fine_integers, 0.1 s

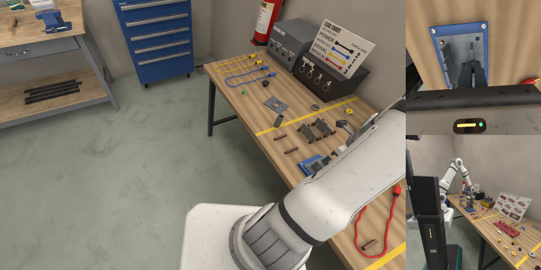R 357 -339 77, 0 -1 -100, 45 -89 1, 5. Base. Head 4 54. Camera -3 155 712, 59 4 -81, 6 -100 0
35666,-33901,7665,30505,7203,-1,475,0,0,0,638,9399

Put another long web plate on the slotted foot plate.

35675,-33903,7545,30501,7204,-18,0,-5,0,-1,638,9399
